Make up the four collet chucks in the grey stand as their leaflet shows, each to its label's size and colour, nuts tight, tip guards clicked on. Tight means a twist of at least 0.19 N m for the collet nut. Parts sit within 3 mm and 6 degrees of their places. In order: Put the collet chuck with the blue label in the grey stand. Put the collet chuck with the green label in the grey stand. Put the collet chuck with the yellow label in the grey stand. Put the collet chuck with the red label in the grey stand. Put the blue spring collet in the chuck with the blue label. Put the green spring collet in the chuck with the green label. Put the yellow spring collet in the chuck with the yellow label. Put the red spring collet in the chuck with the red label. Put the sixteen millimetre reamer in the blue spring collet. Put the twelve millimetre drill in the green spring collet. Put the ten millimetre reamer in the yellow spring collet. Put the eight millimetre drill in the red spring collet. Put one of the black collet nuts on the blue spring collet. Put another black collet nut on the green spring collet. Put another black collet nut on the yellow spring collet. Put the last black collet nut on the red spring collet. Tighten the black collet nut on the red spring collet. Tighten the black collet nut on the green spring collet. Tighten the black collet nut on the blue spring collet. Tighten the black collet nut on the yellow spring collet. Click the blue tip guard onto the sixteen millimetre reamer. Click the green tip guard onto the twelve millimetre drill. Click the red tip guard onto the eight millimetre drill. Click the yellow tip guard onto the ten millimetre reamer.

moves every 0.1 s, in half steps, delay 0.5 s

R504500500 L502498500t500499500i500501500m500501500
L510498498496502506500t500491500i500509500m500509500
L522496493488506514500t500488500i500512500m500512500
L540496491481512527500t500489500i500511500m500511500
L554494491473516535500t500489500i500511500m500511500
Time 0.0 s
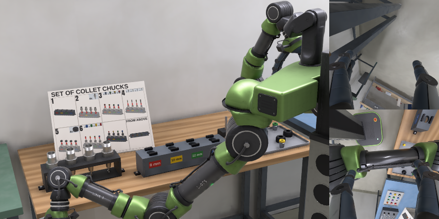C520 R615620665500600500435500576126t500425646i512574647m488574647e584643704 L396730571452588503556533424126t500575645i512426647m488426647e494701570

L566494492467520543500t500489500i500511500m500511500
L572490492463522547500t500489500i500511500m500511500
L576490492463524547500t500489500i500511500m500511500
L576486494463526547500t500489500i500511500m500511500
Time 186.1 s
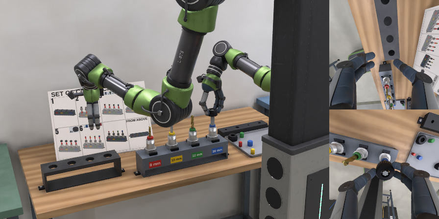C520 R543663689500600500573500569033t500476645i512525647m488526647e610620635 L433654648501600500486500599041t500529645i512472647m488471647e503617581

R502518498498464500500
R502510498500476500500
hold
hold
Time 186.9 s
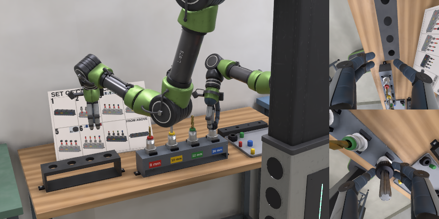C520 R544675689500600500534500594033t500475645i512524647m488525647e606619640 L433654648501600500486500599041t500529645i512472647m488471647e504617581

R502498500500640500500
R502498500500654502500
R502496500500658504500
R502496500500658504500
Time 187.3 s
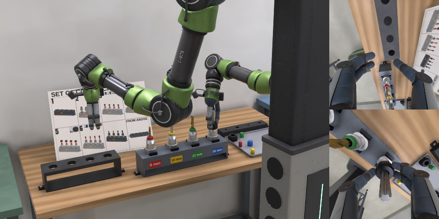C520 R544675689500600500533500594033t500475645i512524647m488525647e606618640 L433654648501600500486500599041t500529645i512472647m488471647e504617581

R502496500500652504500
R500496500502644502500
R498496500502610504500
R498496498504566504500
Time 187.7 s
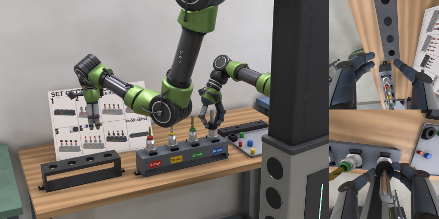C520 R544675689501600500588499548033t500475645i512524646m488525646e612620633 L433654648501600500486500599041t500529645i512472647m488471647e503617581

hold
hold
hold
hold
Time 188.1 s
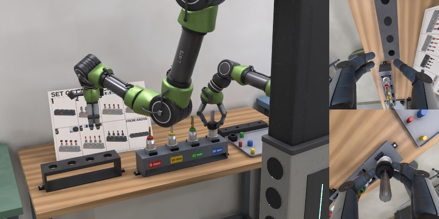C520 R544675690501600498594498466033t500475645i512524646m488525646e620621623 L433654648501600500486501599041t500529645i512472647m488471647e503617581

Rt500508498i500493498m500493498
Rt500502500i500498500m500498500
Rt500499500i500501500m500501500
Rt500497500i500502500m500502500
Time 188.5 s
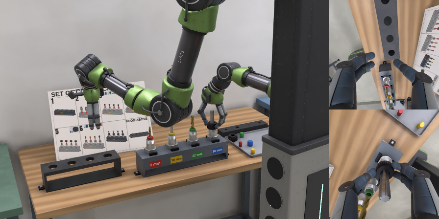C520 R544675690499600500586500448033t500475645i512524646m488526646e622621621 L433654648501600500486501599041t500529645i512472647m488471647e503617581

Rt500496500i500503500m500503500
Rt500494500i500504500m500505500
Rt500492500i500508500m500507500
Rm500505500
Ri500504500
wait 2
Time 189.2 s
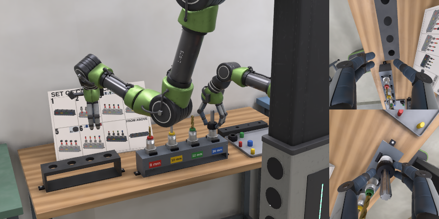C520 R544675690499600500586501448039t500472645i512528647m488529647e622621621 L433654648501600500486500599041t500529645i512472647m488471647e503617581

R502498500
R502488500
R502464500500498500500
R502434498500494500500
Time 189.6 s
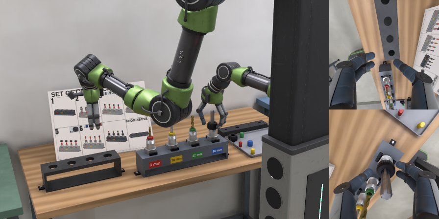C520 R543675690499600500586501448053t500465645i512535647m488535647e622621621 L433654648501600500486500599041t500529645i512472647m488471647e503617581

R502406498500488500500
R506392500500482500500
R518404506500478498500
R538428513498476498500
R571460526498476498500
R601484539498476500500
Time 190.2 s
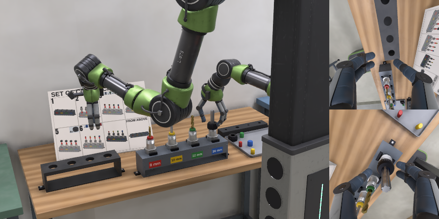C520 R543671690499600500586501449053t500465645i512535647m488535647e622621621 L433654648501600500486501599041t500529645i512472647m488471647e503617581

R621506547500476500500
R629520549500476500500
R629530551500476498500
R629536551500476498500
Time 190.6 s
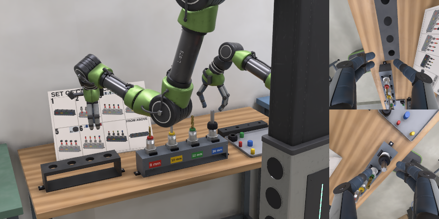C520 R546655691500600500591500459053t500465645i512535647m488535647e620621623 L433654648501600500486500599041t500529645i512472647m488471647e503617581

R627544551500476498500
R627548549502476498500
R625552549502478498500
R623556547500478498500
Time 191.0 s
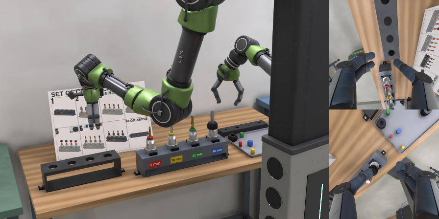C520 R563654698500600500596500472053t500465645i512535647m488535647e622621621 L433654648501600500486500599041t500529645i512472647m488471647e503617581

R621562545500480500500
R617568545500480500500
R611578541500480498500
R603586539500478498500
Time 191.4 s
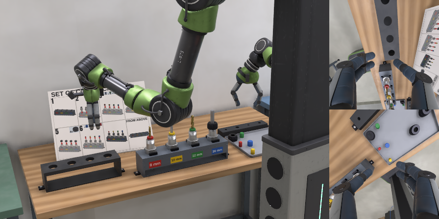C520 R583661706500600499599500485053t500465645i512535647m488535647e621621621 L433654648501600500486500599041t500529645i512472647m488471647e503617581

R591600534500476498500
R573606526502478498500
R548600517502482498500
R526582507
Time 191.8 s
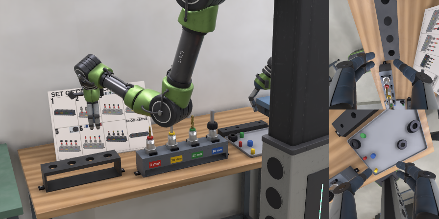C520 R603671714499600499600501497053t500465645i512535647m488535647e621621628 L433654648501600500486500599041t500529645i512472647m488471647e503617581

R512550502
R504524498500498500500
hold
hold
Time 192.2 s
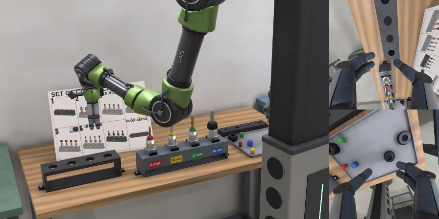C520 R618687720500600499600500509053t500465645i512535647m488535647e623620638 L433654648501600500486500599041t500529645i512472647m488471647e503617581

hold
R498518498t500502500i500498500m500498500
R498538498t500503500
R498552498t500507499i500495499m500494499
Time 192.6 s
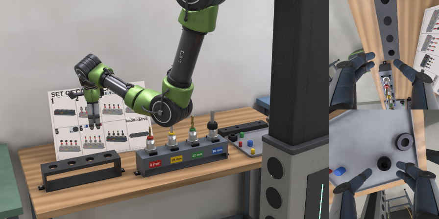C520 R621697722500600500599500514053t500465645i512535647m488535647e624619642 L433654648500600500486501599041t500529645i512472647m488471647e503617581

R500552498502500500500t500502500i500498500m500498500
R500536498t500499500m500501500
Ri500501500m500502500
Ri500501500m500501500
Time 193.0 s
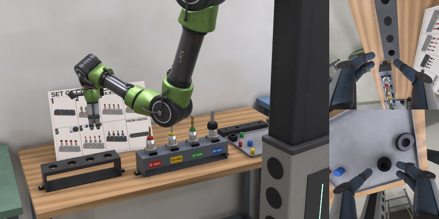C520 R621699722500600499599500514052t500465645i512534647m488534647e624619642 L433654648500600500486501599041t500529645i512472647m488471647e503617581

hold
hold
Rt500505500i500495500m500495500
hold
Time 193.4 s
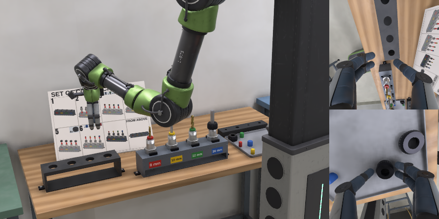C520 R621707722500600500599500514047t500468645i512532646m488532646e625619645 L433654648500600500486501599041t500529645i512472647m488471647e503617581

Rm500495500
Rt500505500i500495500m500495500
Rt500505500i500495500m500495500
Rm500500501
Rt500502499i500499499m500498499
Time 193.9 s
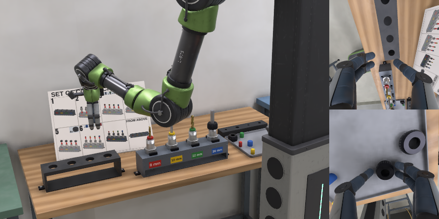C520 R621707721500600500599500514044t500469645i512530646m488530646e625619645 L433654648500600500486501599041t500529645i512472647m488471647e503617581

Rt500506498i500496499m500495499
R502500498t500509497i500493498m500492498
Rt500507498i500494499m500494499
Rm500494499
hold
R500494498
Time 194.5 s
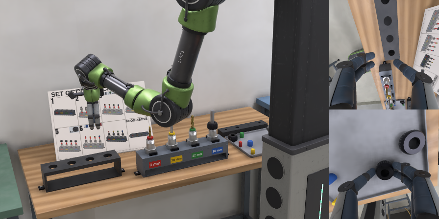C520 R621707721500600500599500514036t500473645i512526647m488527647e625619645 L433654648500600500486501599041t500529645i512472647m488471647e503617581

R500468498500498500500
R496436496500496500500
R482400490500490500500
R464380483500486500500
R441376472500484500500t500508498i500493498m500492498
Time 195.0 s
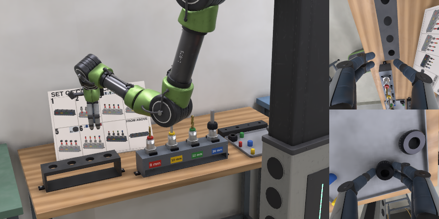C520 R621707721500600500599500514035t500474645i512526646m488526647e625619645 L433654648500600500486501599041t500529645i512472647m488471647e503617581

R421382464500482500500t500509498
R405394458498482500500t500510497i500492498m500491497
R395406455498480500500
R387416451498482500500
